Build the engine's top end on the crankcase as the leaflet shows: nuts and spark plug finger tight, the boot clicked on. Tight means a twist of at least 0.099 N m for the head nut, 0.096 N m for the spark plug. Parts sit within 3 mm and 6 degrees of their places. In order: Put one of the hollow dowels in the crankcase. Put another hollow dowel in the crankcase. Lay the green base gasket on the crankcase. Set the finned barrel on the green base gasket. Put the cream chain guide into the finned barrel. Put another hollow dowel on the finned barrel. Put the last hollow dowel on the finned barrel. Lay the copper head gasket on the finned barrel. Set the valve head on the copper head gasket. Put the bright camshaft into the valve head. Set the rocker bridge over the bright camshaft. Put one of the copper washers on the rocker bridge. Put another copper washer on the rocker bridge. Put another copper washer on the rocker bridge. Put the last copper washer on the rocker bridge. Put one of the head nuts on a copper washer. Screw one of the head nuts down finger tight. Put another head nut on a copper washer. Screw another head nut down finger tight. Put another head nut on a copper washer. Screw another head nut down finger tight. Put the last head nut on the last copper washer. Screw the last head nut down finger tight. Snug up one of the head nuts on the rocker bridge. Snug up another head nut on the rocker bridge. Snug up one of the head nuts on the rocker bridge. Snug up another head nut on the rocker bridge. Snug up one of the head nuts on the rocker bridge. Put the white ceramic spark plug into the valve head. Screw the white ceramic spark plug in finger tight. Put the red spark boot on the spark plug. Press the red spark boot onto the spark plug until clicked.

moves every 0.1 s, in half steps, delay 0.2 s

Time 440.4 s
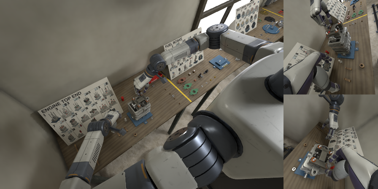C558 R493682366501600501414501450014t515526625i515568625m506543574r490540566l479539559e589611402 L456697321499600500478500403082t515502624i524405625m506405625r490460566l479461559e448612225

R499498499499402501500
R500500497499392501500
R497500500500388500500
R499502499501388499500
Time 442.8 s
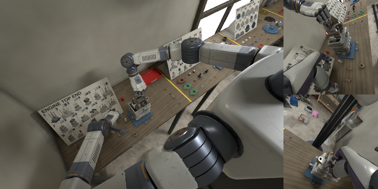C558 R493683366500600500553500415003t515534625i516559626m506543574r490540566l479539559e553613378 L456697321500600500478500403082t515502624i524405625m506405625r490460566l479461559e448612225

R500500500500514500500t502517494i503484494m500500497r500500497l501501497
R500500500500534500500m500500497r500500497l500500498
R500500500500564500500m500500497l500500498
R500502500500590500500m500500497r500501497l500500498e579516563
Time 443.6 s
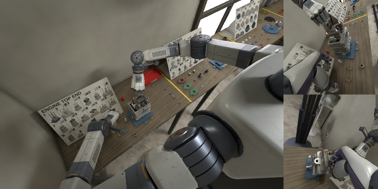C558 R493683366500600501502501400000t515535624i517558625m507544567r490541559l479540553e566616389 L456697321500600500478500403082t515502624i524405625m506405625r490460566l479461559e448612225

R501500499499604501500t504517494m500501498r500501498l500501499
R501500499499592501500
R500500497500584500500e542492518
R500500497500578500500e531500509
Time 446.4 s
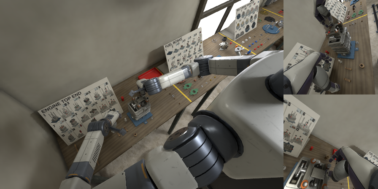C558 R493683366500600500461500592016t514526624i515568626m507545567r490540561l478541554e578639380 L456697321500600500478500403082t515502624i524405625m506405625r490460566l479461559e448612225

R500500500500490500500m500500502l501499502
R501498499500472500500t503499501m500500502r500500501
R501496499500446500500
R501496501500418500500t502500501m500499501l500500501e552464558
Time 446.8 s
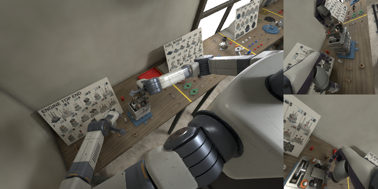C558 R493683366500600500457500590017t514524624i515567626m506545572r490541565l479539559e578639380 L456697321500600500478500403082t515502624i524405625m506405625r490460566l479461559e448612225

R501498501499400499500t500502500m500499501e562450568
R501498504497390500500t499503500e561440566
R501498501497388500500e550436558
R501498501499390501500m500500501e533430552
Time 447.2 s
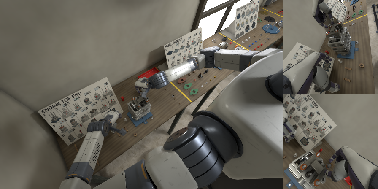C558 R493682365501600501417500556016t516524625i515567626m506544573r490540566l479539560e586633389 L456697321500600500478500403082t515502624i524405625m506405625r490460566l479461559e448612225

R500498500499396501500
R499498501499406501500
R497498503499414501500
R497498503499420501500
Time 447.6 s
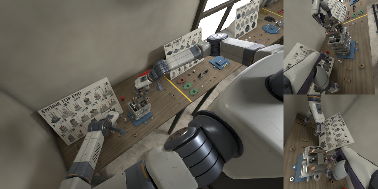C558 R493682365501600501401501488014t516526625i515567626m506544574r490540566l479539560e592621399 L456697321500600500478500403082t515502624i524405625m506405625r490460566l479461559e448612225

R497498503497422500500
R499500501497420500500
R500500500497410500500
R501502499500400500500
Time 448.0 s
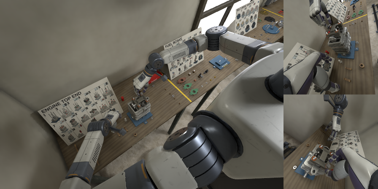C558 R493682366500600501420501440014t516526625i515567626m506544574r490540566l479539560e588613401 L456697321499600500478500403082t515502624i524405625m506405625r490460566l479461559e448612225

R499500499500390500500
R499500499500388500500
R499500499500388500500e395486440
R500502500500388500500e394478433
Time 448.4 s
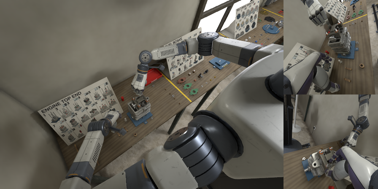C558 R493682366500600500473500404014t516526625i515567626m506544574r490540566l479539560e577616395 L456697321499600500478500403082t515502624i524405625m506405625r490460566l479461559e448612225

R500502500501402499500i500501500e408478433
R501504501501424499500e429486440
R501504501503452497500e457490461
Re479494481
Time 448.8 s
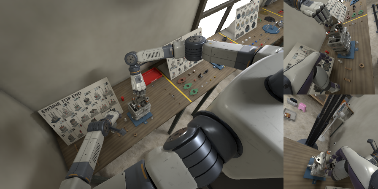C558 R493682365499600499540499408014t516526625i515567626m506544575r490540566l479539560e558614384 L456697321500600500478500403082t515502624i524405625m506405625r490460566l479461559e448612225

R501502501503494500500
hold
hold
hold
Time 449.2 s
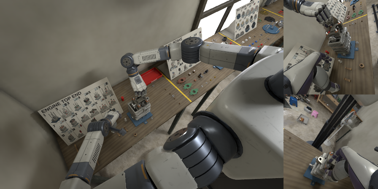C558 R493683365500600500553500415014t516526625i515567626m506544575r490540566l479539560e553612379 L456697321500600500478500403082t515502624i524405625m506405625r490460566l479461559e448612225

hold
hold
R500500503
hold
hold
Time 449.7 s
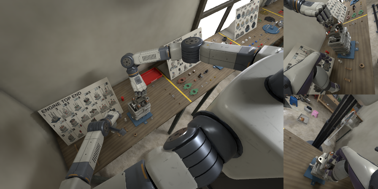C558 R493683365500600500553500415014t516526625i515567626m506544575r490540566l479539560e553612379 L456697321500600500478500403082t515502624i524405625m506405625r490460566l479461559e448612225

hold
Rt499503500i500497500
Rt499506500i500494500
hold
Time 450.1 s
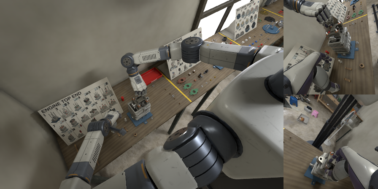C558 R493683366500600500553500415014t516526625i515567626m506544575r490540566l479539560e553612379 L456697321500600500478500403082t515502624i524405625m506405625r490460566l479461559e448612225

Rt500506500i501494500
Rt500505500i501494500
Rt500505500i501494500
Rt500502499i500497499
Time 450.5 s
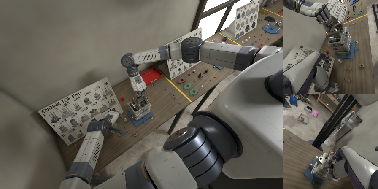C558 R493683366500600500553500415005t515532625i515561626m506544575r490540566l479539560e553612379 L456697321500600500478500403082t515502624i524405625m506405625r490460566l479461559e448612225

Rt501509497i501491497m500500498r500500499l500500499
Rt501515494i502486494m500500497r500500497l500500497
Rt502518493i503483493m500500497
Rt502517494m500500497r500500497l501500497
R500500500500514500500i503483493m500500497r500500497l501501497
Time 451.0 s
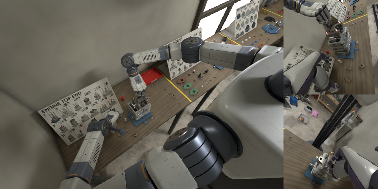C558 R493683366500600500553500415001t515535624i516558626m506544573r490540565l479539559e553612379 L456697321500600500478500403082t515502624i524405625m506405625r490460566l479461559e448612225

R500500500500534500500m500500497
R501500501500564500500m500500497r500500497l500500498
R501500501500590500500t502517494m500500497l500500498
R501500501500606500500m500500497r500501497l500500498e600516567
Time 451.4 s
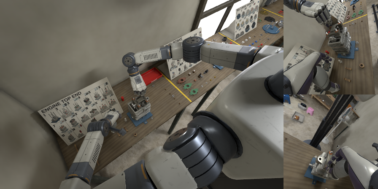C558 R493683366500600500541500409001t515535624i516557625m506544569r490540561l480540555e555613381 L456697321500600500478500403082t515502624i524405625m506405625r490460566l479461559e448612225

R500500503499610501500e605512563
R500500503499612501500m500500497r500501498l500501498e603504556
R500500503499612501500e597498549
R501500501499604501500e578486539
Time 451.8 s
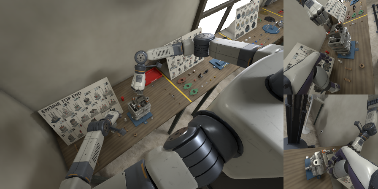C558 R493683366500600501484501401001t514535624i516558625m507544566r490541558l479540553e571616392 L456697321500600500478500403082t515502624i524405625m506405625r490460566l479461559e448612225

R501500501500590503500t503517494i503483494m500501498r500501499l500501499e556480530
R501500501501582501500e541488519
R500502500500578500500e531498512
R500502500500576500500e525512503
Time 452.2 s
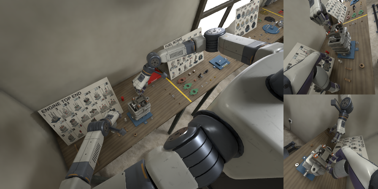C558 R493683366500600500421500438001t514536624i516558625m507545563r490542556l479541551e586614400 L456697321500600500478500403082t515502624i524405625m506405625r490460566l479461559e448612225

R500502500500578500500
R500502500500588500500
R500502500500598500500
R499502499501606501500
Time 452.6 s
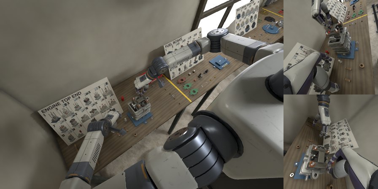C558 R493683366501600500403501477001t514536624i516558626m507545562r490542556l479542551e591616401 L456697321500600500478500403082t515502624i524405625m506405625r490460566l479461559e448612225

R499502499501610501500
R499502499501612499500t505517494r499501500e448562442
R499502499501612499500e434550436
R499502499501598499500e435538441
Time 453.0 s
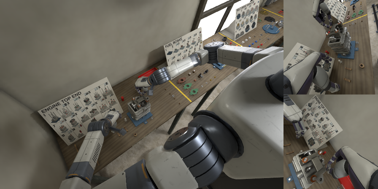C558 R493683366499600499414500550001t513535624i516557626m507545562r490542556l479542551e590629394 L456697321499600500478500403082t515502624i524405625m506405625r490460566l479461559e448612225

R499502499501576499500
R499502499500546497500
hold
hold
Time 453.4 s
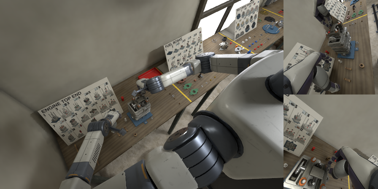C558 R493683366499600500452500588001t514535624i516557625m507545562r489543556l479542551e580637383 L456697321499600500478500403082t515502624i524405625m506405625r490460566l479461559e448612225

hold
Rt503511497i501490497
R499502499t500502500i500498500
Rt500498500i500502500
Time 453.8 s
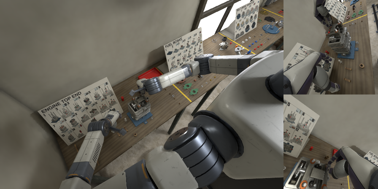C558 R493683366500600500461500592001t514535624i516557626m507545562r489543556l479542551e578638381 L456697321499600500478500403082t515502624i524405625m506405625r490460566l479461559e448612225

R500502500500500500500t500496500i500503500
Rt501492499i500508499m500500502r500499501l500499501
Rt501492499i499509499m500497504r500500503
Rt501495500i499506500m500499505r500498506l500499504
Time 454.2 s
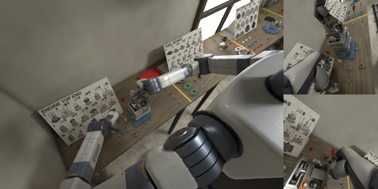C558 R493683366500600500460500592006t513532624i516560626m507545562r489543556l479542551e578638381 L456697321500600500478500403082t515502624i524405625m506405625r490460566l479461559e448612225

Rt501499500m500499508r500499503l500499504
R500500500500492500500t501501501m500500506r501497504l501499506
R500498500500474500500m500500503r501498504
R500496500500450500500m500500502l500499504
